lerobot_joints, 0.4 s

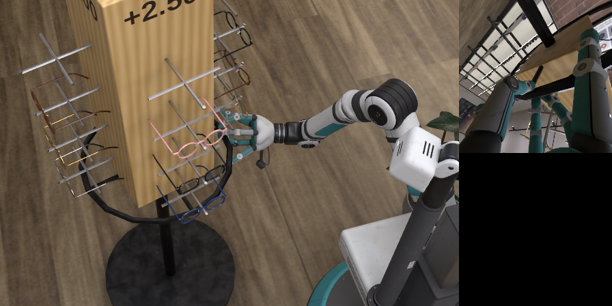R joints -26 34 117 -52 -75 22, 534 446 761, 24 97 6, -1 -6 100, 15, tips 0 -15 145, 102 -33 139, 8 13 145, -9 14 146, -101 -33 139. Torso joints 349. Camera -625 792 2346, 56 -18 -81, -28 -96 2
{"j1.pos": -26.0, "j2.pos": 34.5, "j3.pos": 117.1, "j4.pos": -52.0, "j5.pos": -75.4, "j6.pos": 22.0, "grip.pos": 9, "thumb_x.pos": 0.0, "thumb_y.pos": -14.8, "thumb_z.pos": 145.0, "index_x.pos": 101.8, "index_y.pos": -33.0, "index_z.pos": 138.7, "middle_x.pos": 8.5, "middle_y.pos": 12.7, "middle_z.pos": 145.5, "ring_x.pos": -8.7, "ring_y.pos": 13.9, "ring_z.pos": 145.9, "little_x.pos": -100.7, "little_y.pos": -32.8, "little_z.pos": 139.1, "t1.pos": 348.7}

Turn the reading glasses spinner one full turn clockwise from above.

{"j1.pos": -40.7, "j2.pos": 25.3, "j3.pos": 136.9, "j4.pos": -22.7, "j5.pos": -77.3, "j6.pos": 7.0, "grip.pos": 0, "thumb_x.pos": 0.0, "thumb_y.pos": -7.4, "thumb_z.pos": 141.0, "index_x.pos": 99.9, "index_y.pos": -32.7, "index_z.pos": 139.9, "middle_x.pos": 5.4, "middle_y.pos": 5.9, "middle_z.pos": 141.5, "ring_x.pos": -6.0, "ring_y.pos": 6.1, "ring_z.pos": 142.3, "little_x.pos": -93.5, "little_y.pos": -30.6, "little_z.pos": 143.1, "t1.pos": 348.6}
